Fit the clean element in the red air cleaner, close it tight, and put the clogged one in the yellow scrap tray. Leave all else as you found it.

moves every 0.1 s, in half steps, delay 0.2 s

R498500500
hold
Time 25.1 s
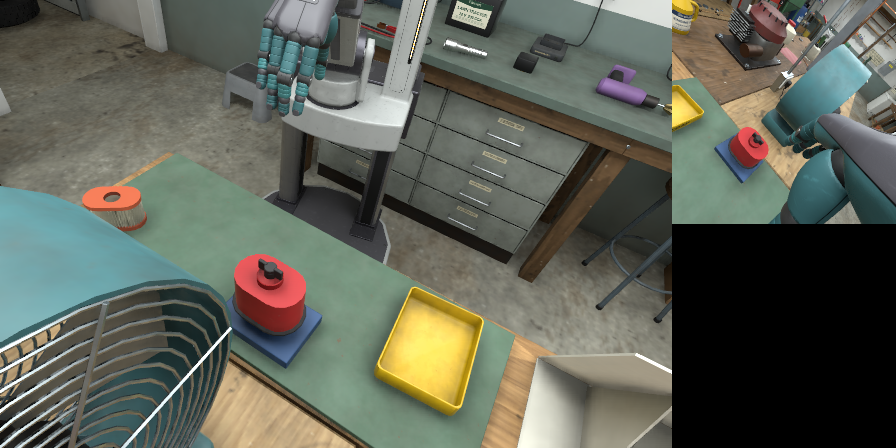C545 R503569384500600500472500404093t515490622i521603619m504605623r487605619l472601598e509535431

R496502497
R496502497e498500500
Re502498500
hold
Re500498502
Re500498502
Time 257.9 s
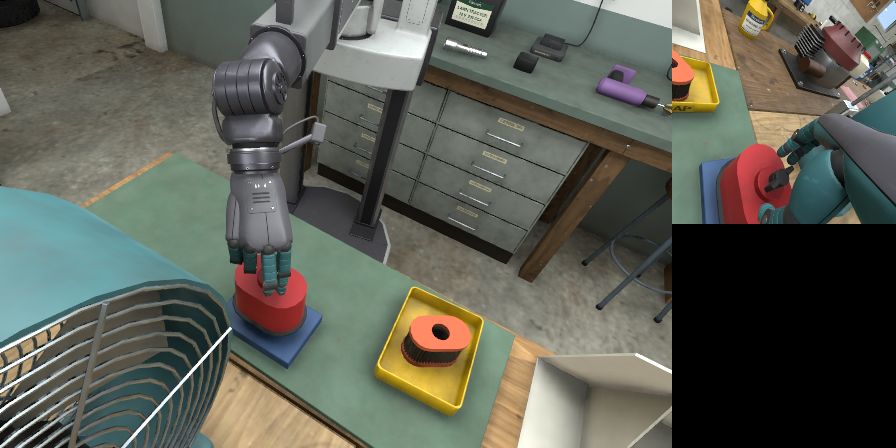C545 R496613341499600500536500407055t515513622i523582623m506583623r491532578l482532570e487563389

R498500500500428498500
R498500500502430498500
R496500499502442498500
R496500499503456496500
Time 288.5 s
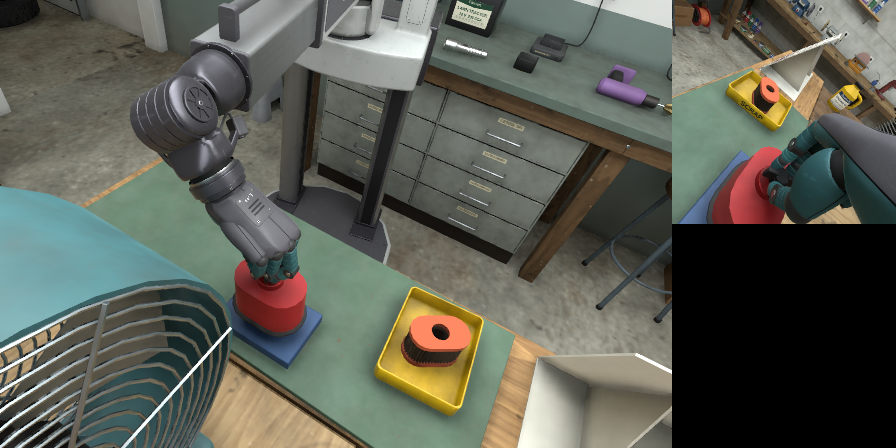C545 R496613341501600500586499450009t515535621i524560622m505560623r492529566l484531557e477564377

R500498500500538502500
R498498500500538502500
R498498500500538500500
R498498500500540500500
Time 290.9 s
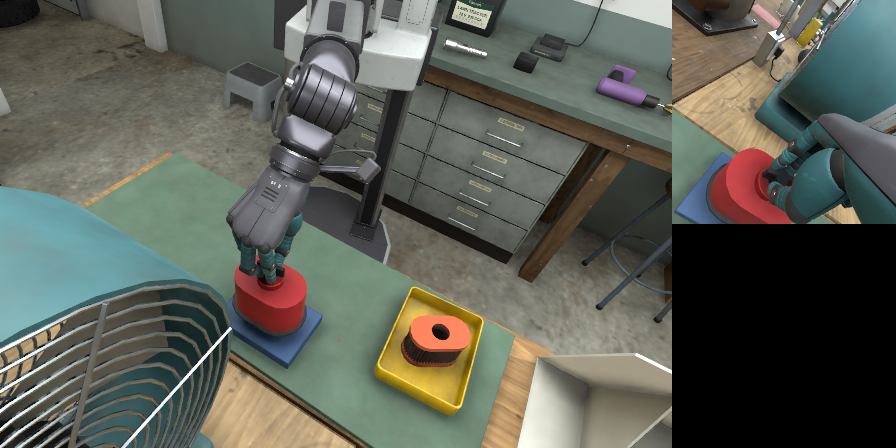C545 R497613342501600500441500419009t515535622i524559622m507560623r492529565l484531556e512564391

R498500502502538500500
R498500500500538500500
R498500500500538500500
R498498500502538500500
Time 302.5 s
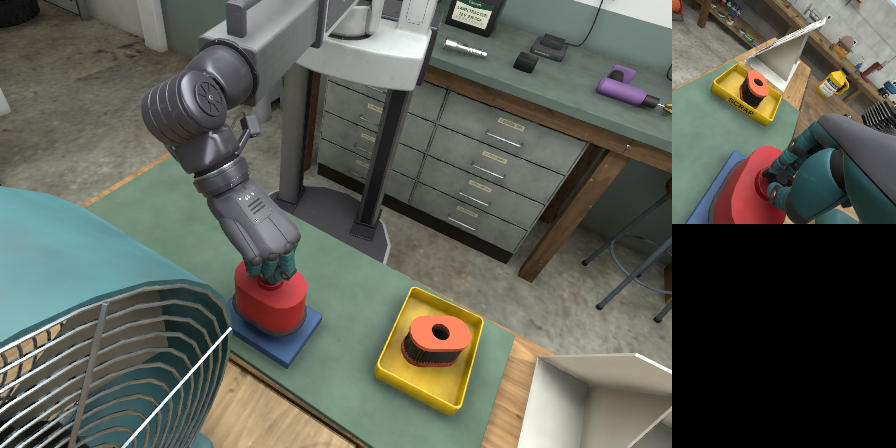C545 R496614341501600500579499438010t515535622i524559622m506559623r492528566l483531557e479564380

R498498500500538500500
R498500500500538502500t502515494i499495499m499490495l501500500
R498500500500538502500t502513495i499497499m499491496
R498500500500538500500
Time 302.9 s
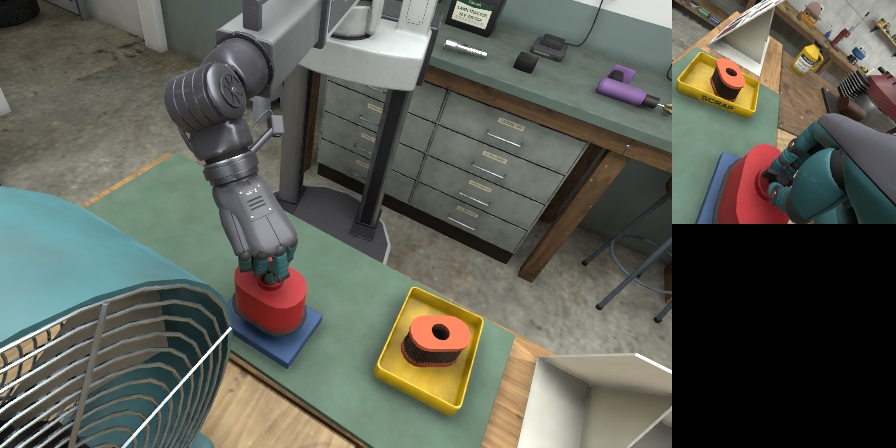C545 R496613341501600500558500419010t515535622i524559622m506560623r492529564l483531557e484564386

R498498500500538500500
R498498500500538500500
R498498500500538500500
R498498500500538500500
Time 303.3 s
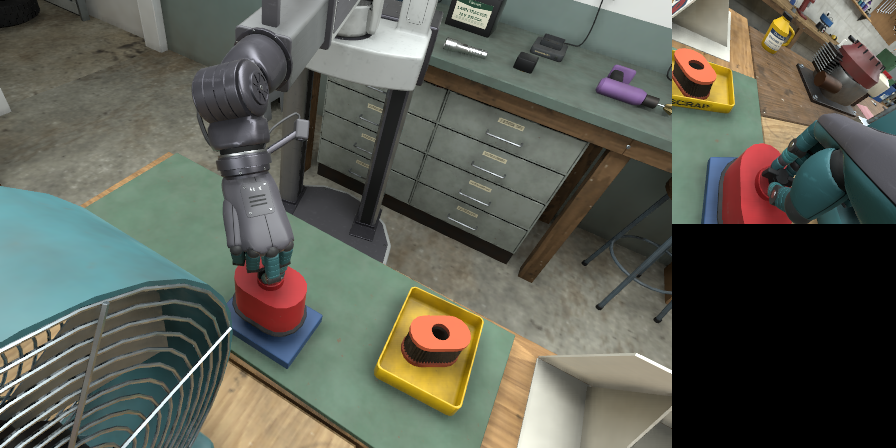C545 R496614341501600500537500407009t515535622i523559622m506559623r492529564l483531556e488564390

R498498500500538502500
R498498500500540502500
R498498500500540500500
R498498500500538500500
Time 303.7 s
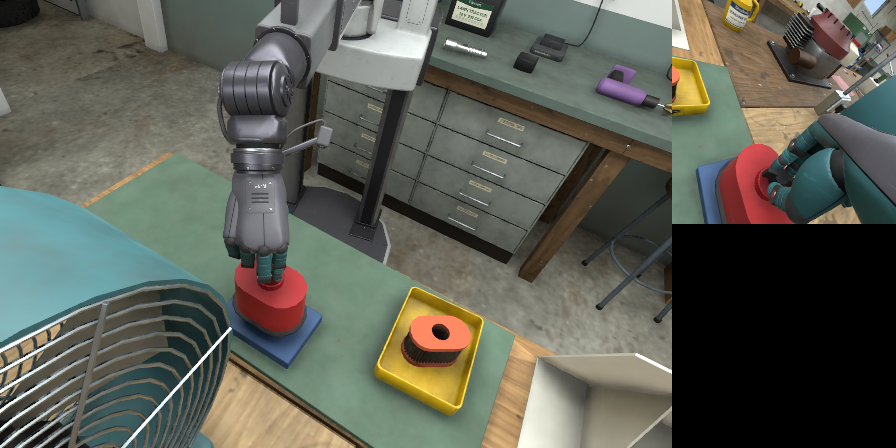C545 R496613341500600500507500400010t515535622i523560622m506559623r492529564l483531556e496564394

R498498500500538500500
R498498500500538502500
R498498500500538500500
R498500500500538500500
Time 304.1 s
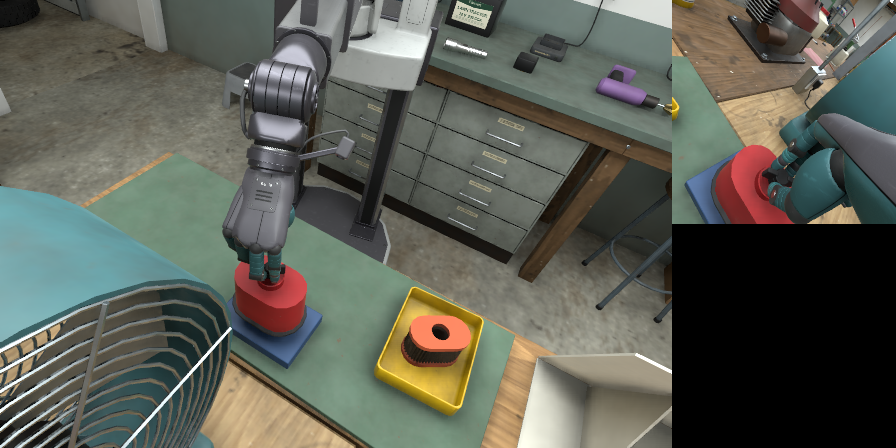C545 R497613341501600500479500402010t515535622i523560622m506559623r492529564l483531556e503564394

R498500500500538500500
R498500500502538500500t501515494i499496499
R498500500502538500500t501513495
R498500500500538500500
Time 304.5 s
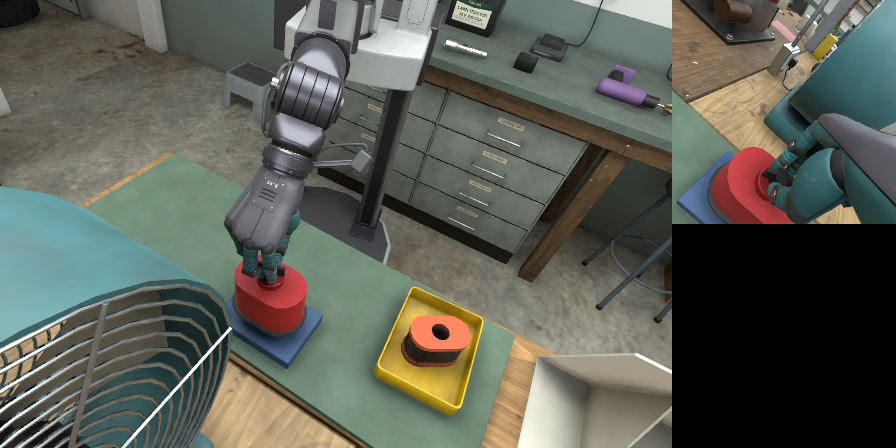C545 R497614341501600500453500412009t515535622i523560622m506559623r492529564l483531556e509564392

R498500500500538502500
R498498500502538500500
R498498500502540500500
R498498500500538500500
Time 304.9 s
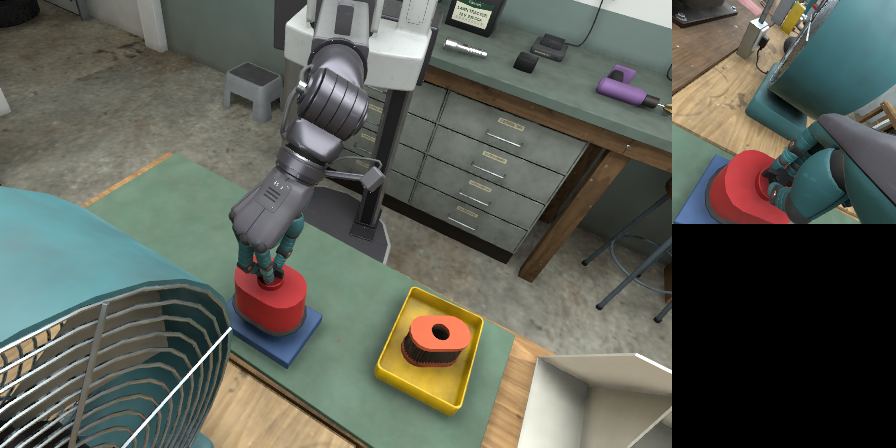C545 R497614341500600500430500428009t515535622i523560622m506559623r492529564l483531556e515564388

R498498500500538500500
R498498500500538500500
R498498500502538500500
R498498500502538500500
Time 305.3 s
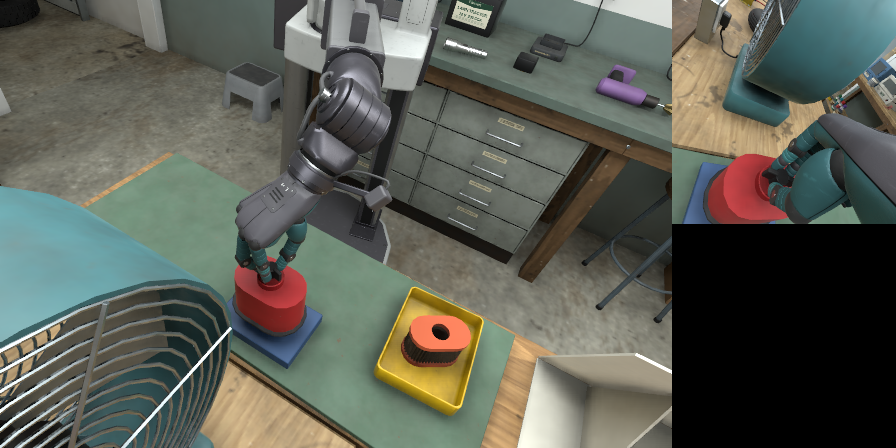C545 R497614341500600500413500451010t515535622i523560622m506559623r492529564l483531556e519564383

R498498500500538500500
R498498500500538500500
R498500500500538500500
R496500499502538500500
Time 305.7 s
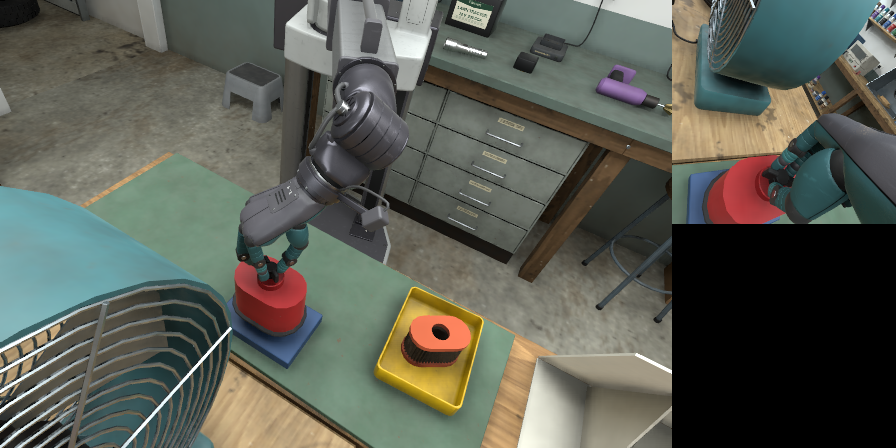C545 R497614341500600499403500476010t515535622i523560622m506559623r492529564l483531556e522564376

R496500501502538500500
R496500501500538500500
R498500502500538500500
R498500500502538498500
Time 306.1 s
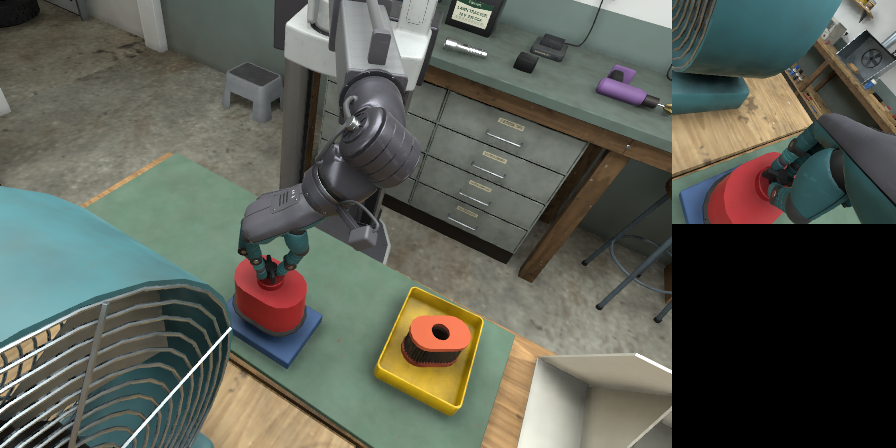C545 R497614341500600500400500504010t515535622i523560622m506559623r492529564l483531556e524564368

R498500500502538498500t502516494i499495499m500491496
R498500500500534500500t501514495i499496499m500492497
R498500500500526500500
R498498500500518500500
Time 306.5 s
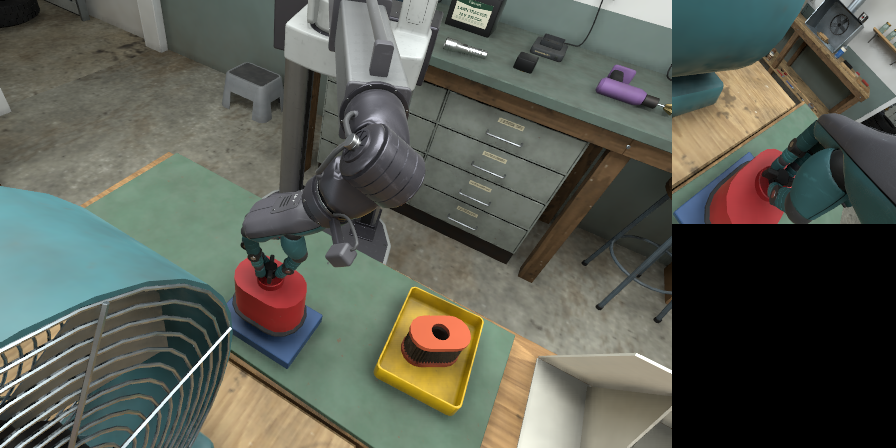C545 R497614341500600500405500531009t515535622i523560622m506559623r492529564l483531556e523564361

hold
hold
R498500502t502510496i500497499m500493497
Rt501503499i500499500m500498499r500500499
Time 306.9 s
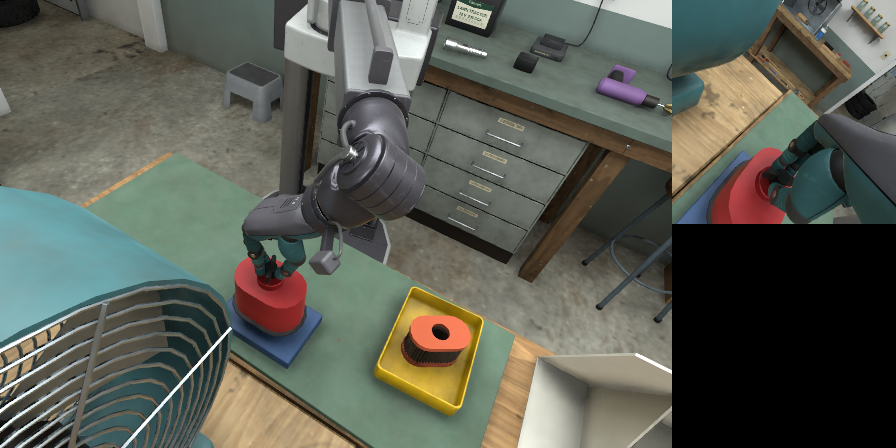C545 R497614341500600500409500541010t514535622i523559622m506560623r492529564l483531556e523564358

Rt500499500i500501500m500501500r500500499
Rr499500500
Ri500501500m500501500r499500500
Rt500499500i500501500m500501500r499500500
Rt500497500i500503501m500503500r500500499
Rt500493500i500508500m500508500r500500503l500499504
Rt500490500i500511500m500510500r500501507l500500505
Rt500489500i500513500m500511499r500501505l499501509
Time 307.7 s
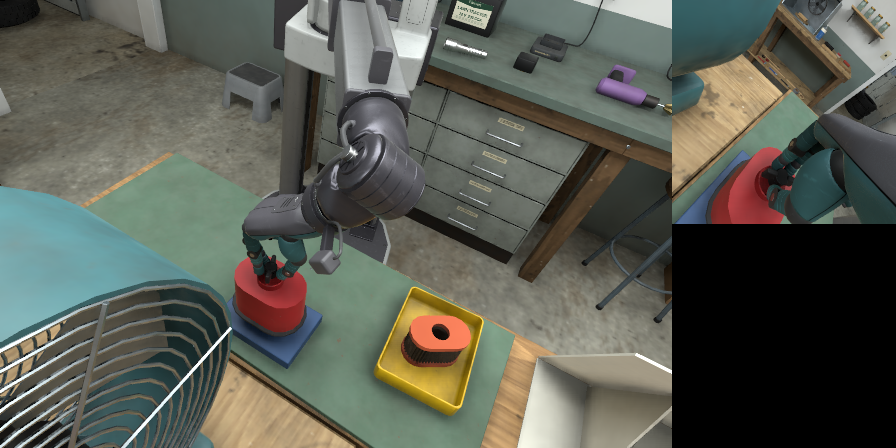C545 R497614341500600500409500541019t514530622i523564623m506564623r492529565l483531557e523564358

Rt501489500i500512499m500511499r500501503l500501506
Rt501489500i500510499m500511500r500501503l500500506
Ri500507499m500508500r500501503l500500505
Rr499501503l500501506
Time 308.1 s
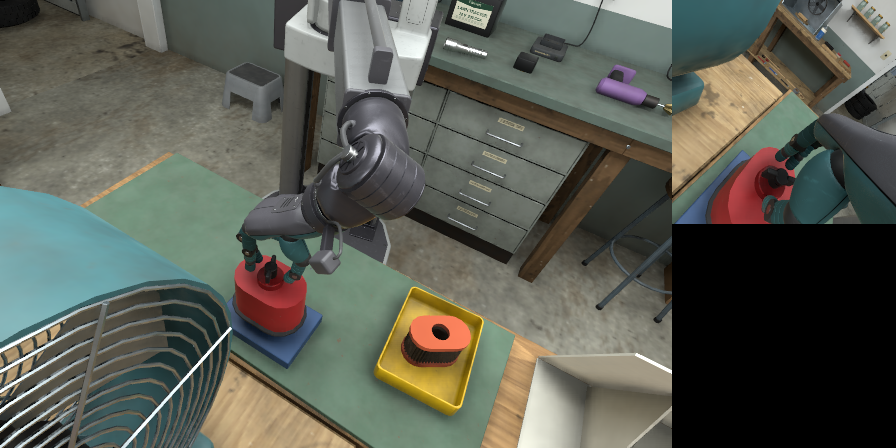C545 R497614341500600500409500541046t515517622i523579624m506578623r492530572l482531565e523564358

R498498500500498500500r499501503l500502504
R498498500500488498500r499501503l500501502
R498500500500476498500l500501502
R496500499500458500500r500500501
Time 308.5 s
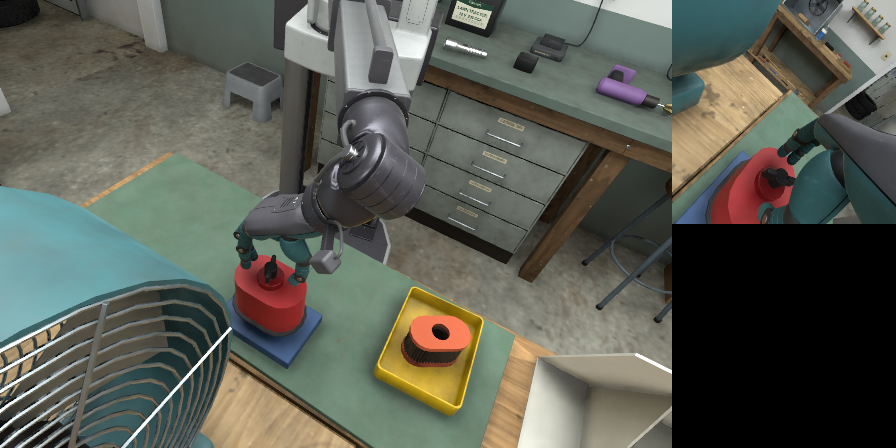C545 R497614341500600500408500540055t515513622i523583623m506583623r491531577l482532569e523564359

R498500500500442500500
R498498502500434500500
R498498502498432500500
R498498500498432500500
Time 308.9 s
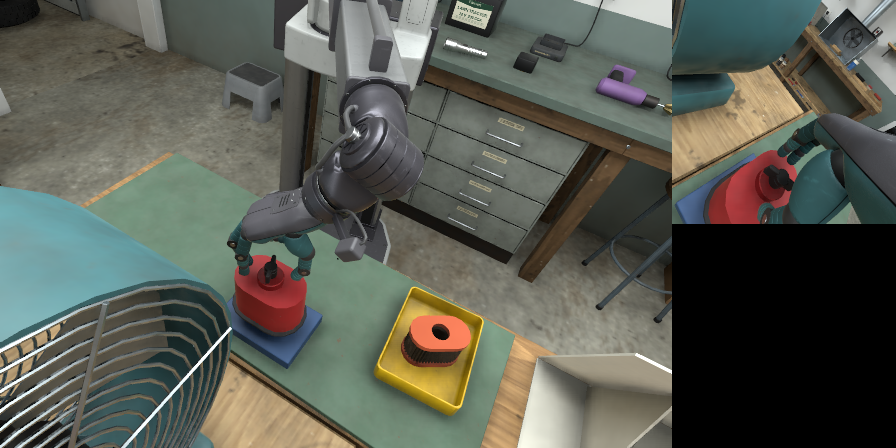C545 R497614341500600501400500501055t515513622i523583623m506583623r491532578l481532570e523564369

R498500500498432500500
R498500500498434500500
R496500501498434500500
R498500502498432500500
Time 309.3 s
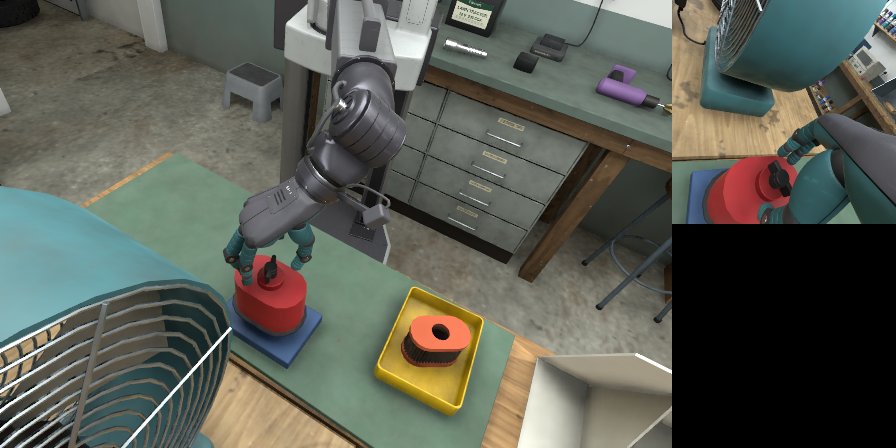C545 R497614341500600501411500454055t515513622i523583623m506583623r491532578l481532570e519564382

R498500502498432500500
R498500500498434498500
R496498499498434498500
R496498499498432498500
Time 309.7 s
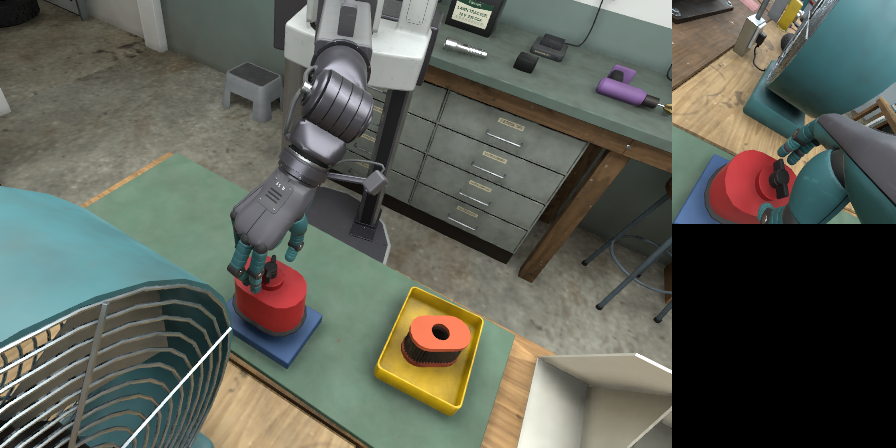C545 R497614341500600501443500418055t515513622i523583623m506583623r491532578l481532570e511564391

R496498501498432498500
R498500500498432498500
R498500500500434498500
R496500499500434498500
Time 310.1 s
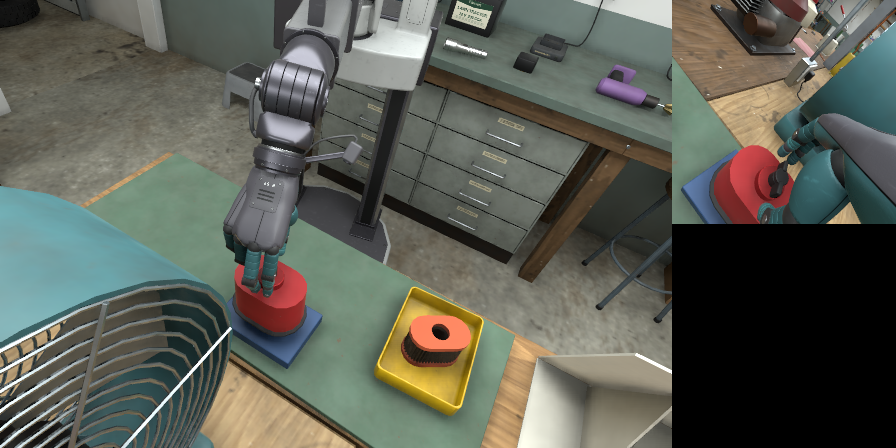C545 R497613342500600500488500401055t515513622i523583623m506583623r491532578l481532570e500564394

R498500500498432498500
R498500498498432498500
R498500498500432498500
R498500500500432498500
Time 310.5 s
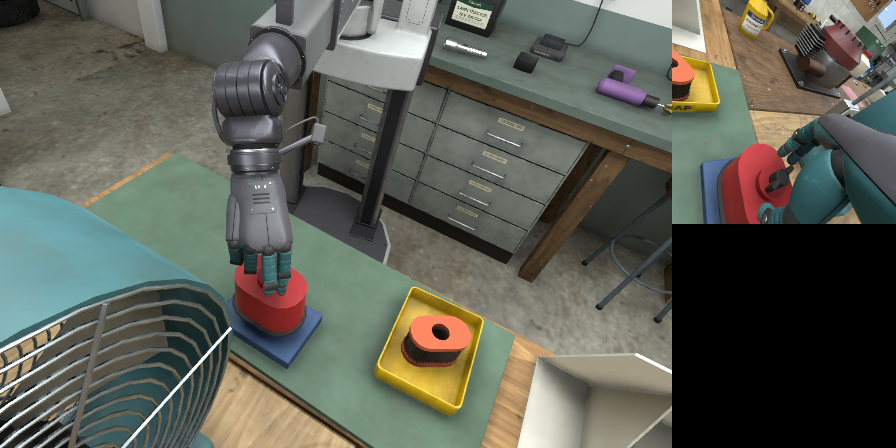C545 R497614342500600500535500406055t515513622i523583623m506583623r491532578l481532570e489564391

R498500500500432498500
R498498500500434498500
R496498499502436498500
R496500499502444498500
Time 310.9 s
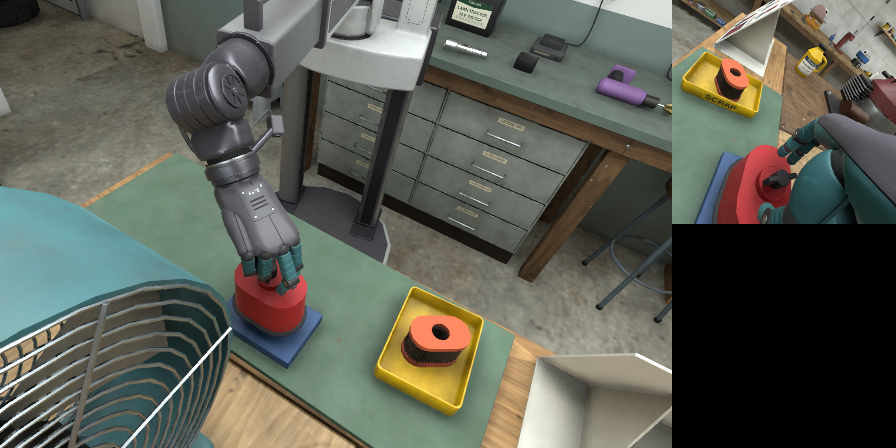C545 R497613342500600499575500434055t515513622i523583623m506583623r491532578l481532570e480564381

R498500498500456498500
R500500500500470498500
R498500500502480498500
R498500500502490500500
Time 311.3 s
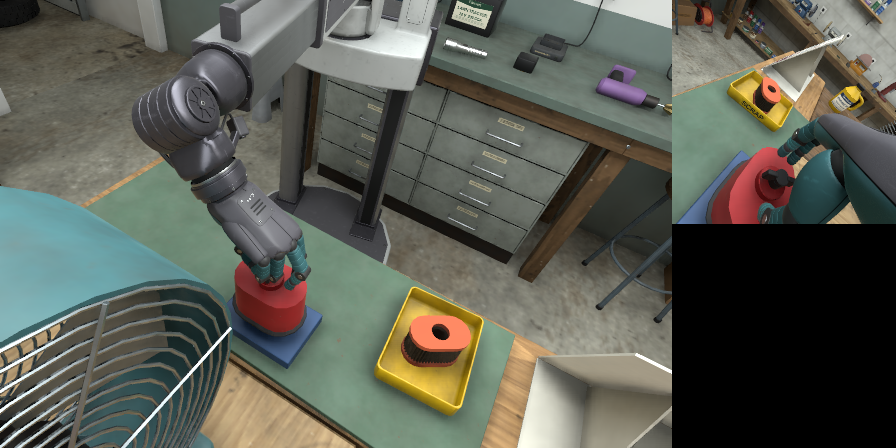C545 R497613341500600499591499459055t515513622i523583623m506583623r491532578l481532570e477564374

hold
hold
Rt500503500i500497500m500497500
Rt500504500i500495500m500495500
hold
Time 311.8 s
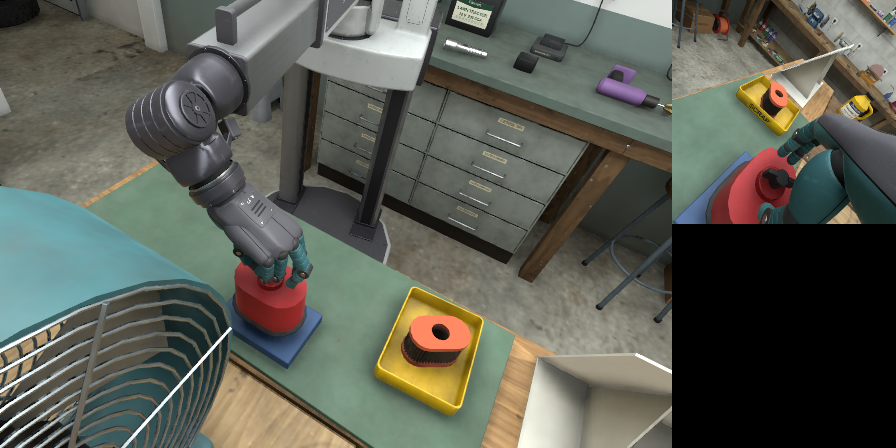C545 R496613341500600500594500465054t515513622i523582623m506582623r491532578l481532570e476564371

Rt500503500i500495500m500495500
Ri500495500m500495500
Ri500495500m500495500
Rt499502500i500495500m500495500
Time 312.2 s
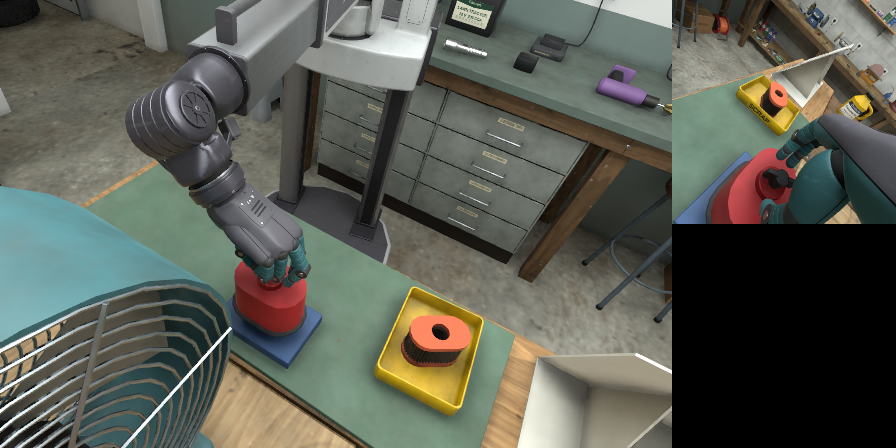C545 R496613341500600500594500465044t516517622i523576623m506576623r491532578l481532570e476564371

Rt499502500i500495500m500495500
Rt500503500i500495500m500495500
Rt500504500i500495500m500495500
Rt500505500i500495500m500495500
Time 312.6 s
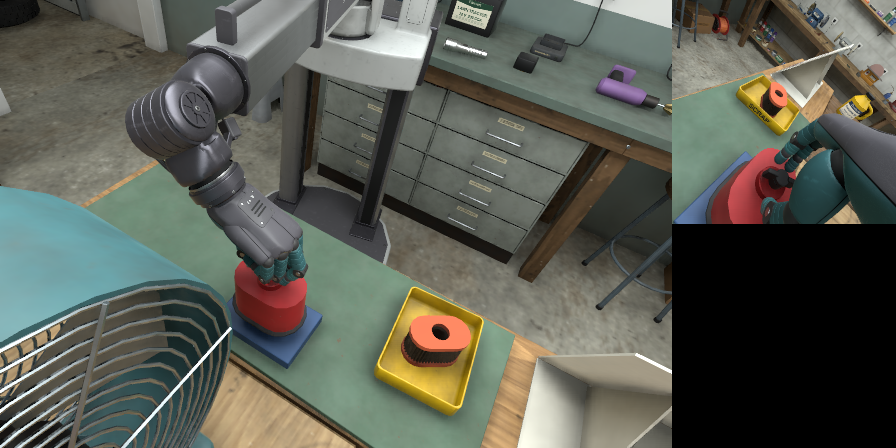C545 R496613341500600500594500465035t515519622i523570623m506570623r491532578l481532570e476564371

Rt500505500i500495500m500495500
Rt500505500i500495500m500495500
Rt500505500i500494499m500495500
Rt500505500i500495499m500495500
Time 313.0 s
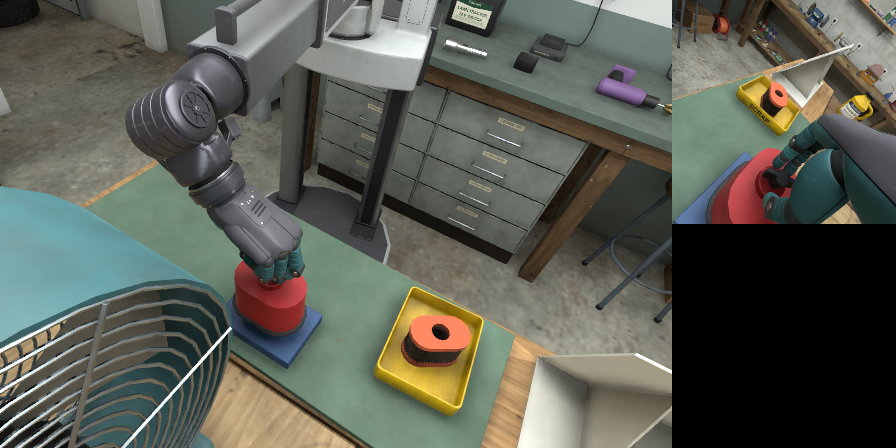C545 R496613341500600500594500465024t515525622i523564623m506563623r491532578l481532570e476564371

Rt500505500i500496499m500495500
Rt500505500i500499500m500500499
Rt500505500m500501500
Rt500505500i500504501
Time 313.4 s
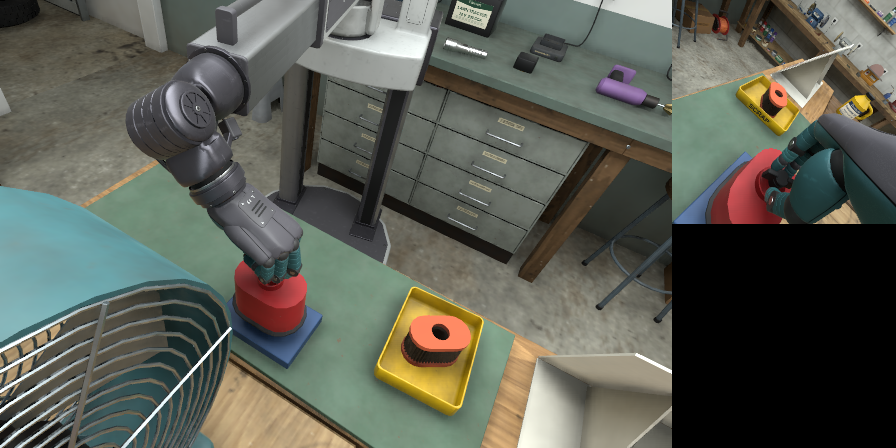C545 R497613341500600500594500465014t515530622i523559622m506560623r491532578l481532570e476564371

Rt500505500
Rt500504499i500498500m500497499
Rt501511496i499492498m500493497r500499497l501499498
Rt502518492i499488497m499489495r500499496l502499496
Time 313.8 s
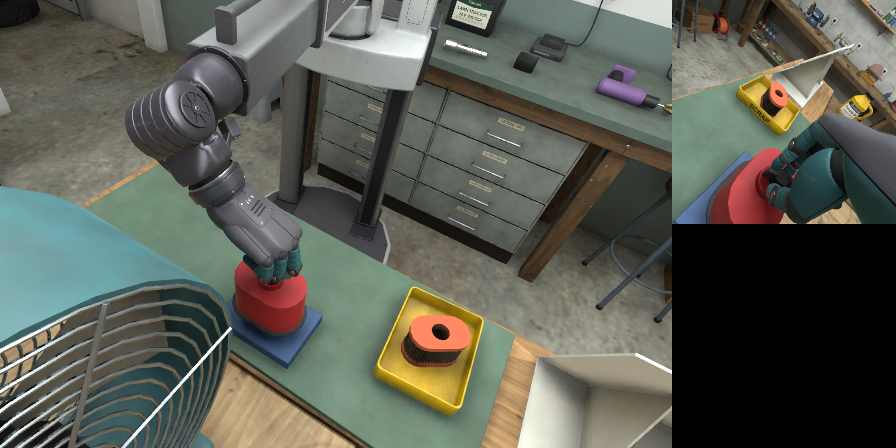C545 R496613341500600500594500465013t515534623i523562623m506562623r491532578l481532570e476564371

Rt502520491m499488495r500499496
Rt502520491i498490497r500499496l502500496
Rr500499496l502500496
Rr500499496
Rr500499496l501499496
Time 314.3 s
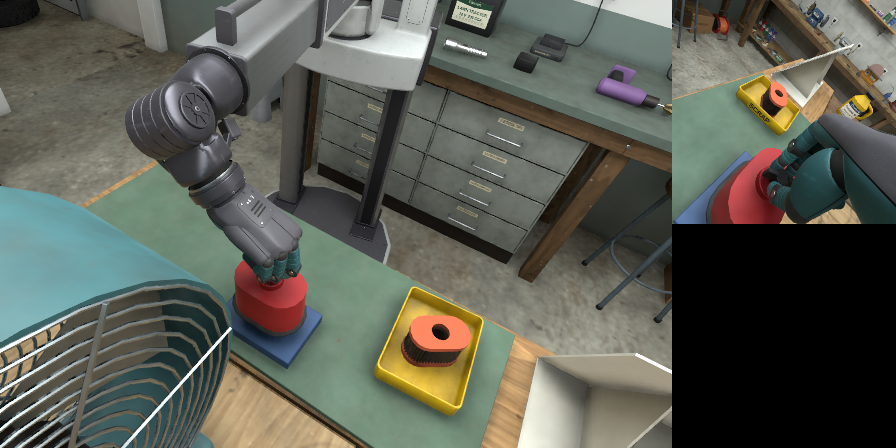C545 R496614341500600500594500465008t516535622i524558622m506559622r491530574l483531565e476564371

Rr500499496l500499496
R498498500500504500500
R498498500500512500500r500499496l500500497
R498498500500520500500r500499496
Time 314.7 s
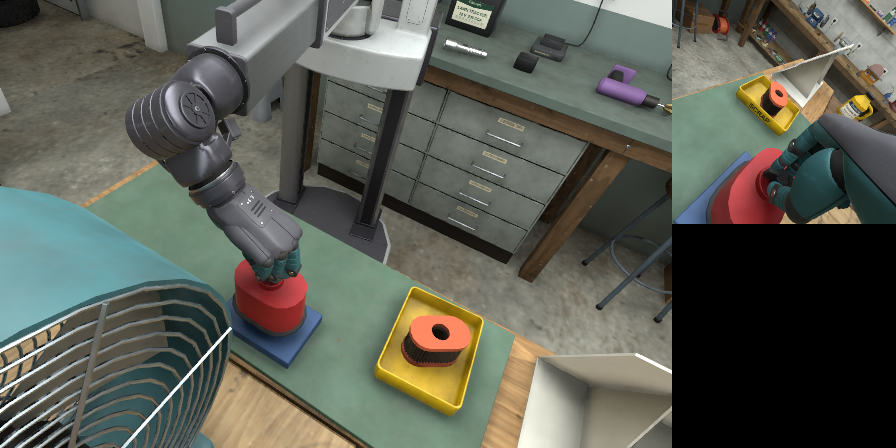C545 R496614341500600500593500464008t516535622i523558622m506559623r492529570l483530560e476564372

R498498500500530500500
R498498500500536500500r500500496l501501499
R498498500500538500500
R498498500500538500500
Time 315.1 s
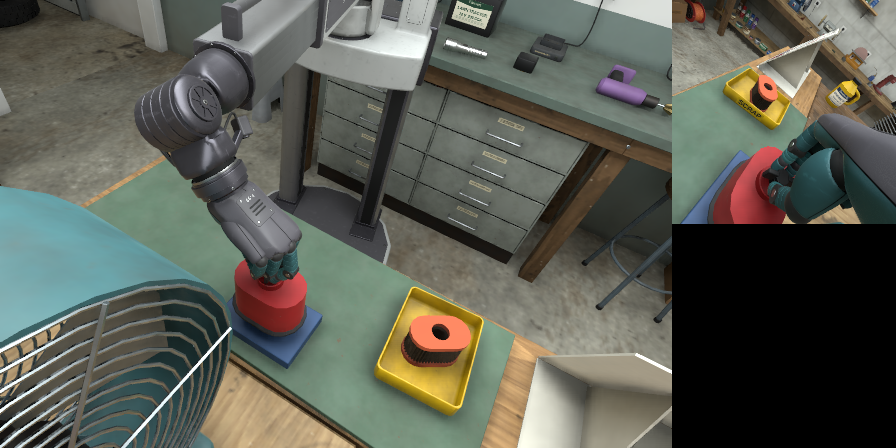C545 R496614342500600500585500447008t515535622i523558622m506559623r492528566l483531557e478564377

R498498500498540500500
R498498500498540500500
R498498500500538500500t501517493i499493498m500491496r500501498
R498498500500538500500
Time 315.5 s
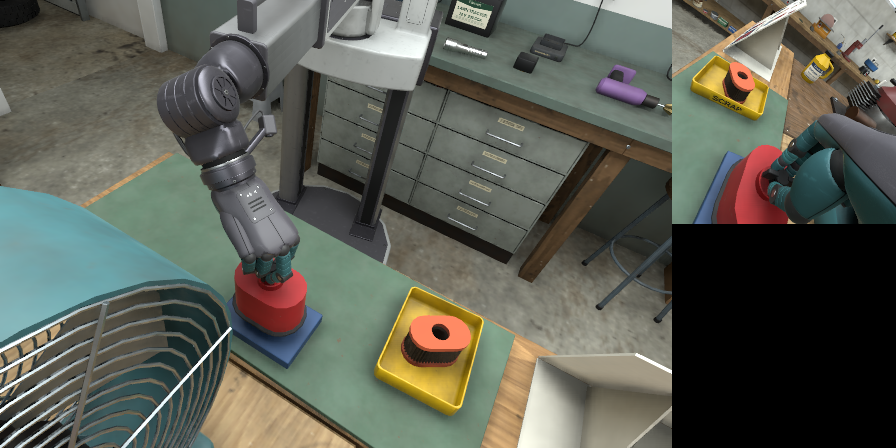C545 R497614342501600500566500425008t515535622i523558622m506559623r492528565l483531556e481564384

R498498500500538500500t501514495i499494499m500492497
R498498500500538500500
R496498499500538502500
R496498499500538502500
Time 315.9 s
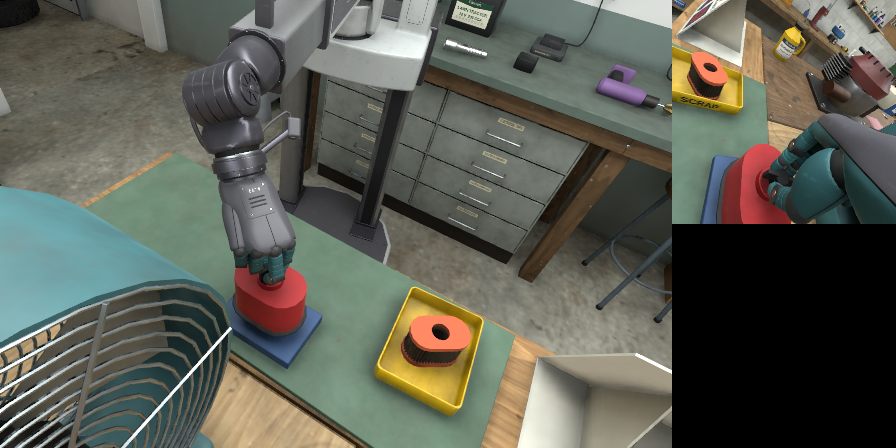C545 R497614342501600500546500411009t515535622i524558622m506560623r492529565l483531556e485564388

R496498499500538500500
R496498499500538500500t502517493i499493498m500490495
R496500499500538500500t502516494i499494498m500491496
R498500500500538500500t502515494
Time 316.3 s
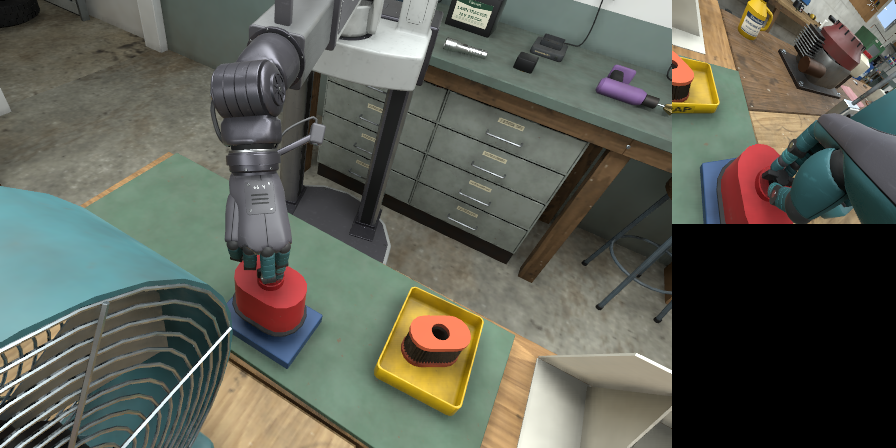C545 R497614341501600500517500401009t515535622i524558622m506560623r492529565l483531556e493564393

R498500500500538502500
R498498500500538502500t502516494
R498498500500538500500
R498500500500538500500
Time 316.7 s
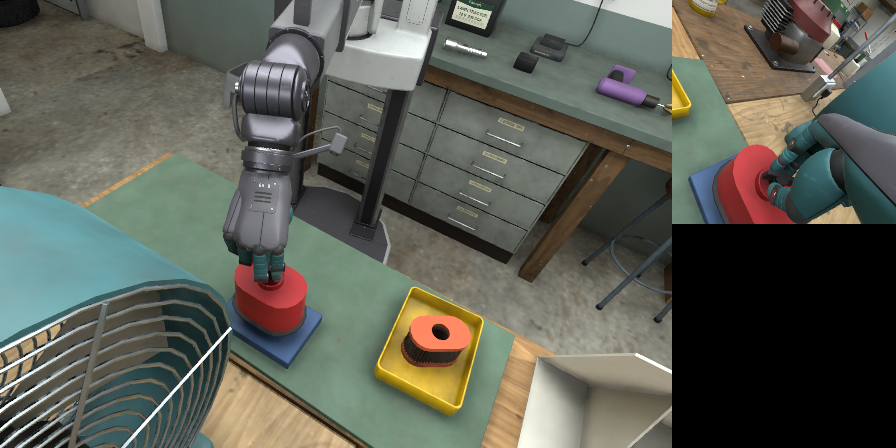C545 R497614341500600500489500401009t515535622i524558622m507560623r492529565l484531556e499564394

R498498500500538500500
R498498500500538500500t503517493
R496498499500538500500i498493498m499490495
R496498501502540500500t503519492m499489495
